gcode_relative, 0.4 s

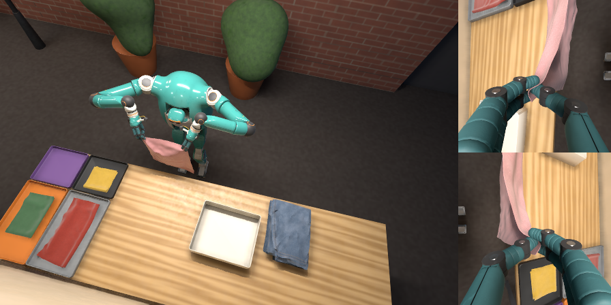R 396 -129 1142, 44 34 -83, 88 0 47, 0, tips 0 -3 145, 12 0 146, -12 6 147. L 399 145 1140, 44 -34 -83, -88 0 -47, 0, tips 0 4 145, 12 -1 146, -12 -5 147. Base. Camera 1098 512 2483, -48 -6 -87, -23 97 5

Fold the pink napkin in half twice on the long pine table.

G4 P0
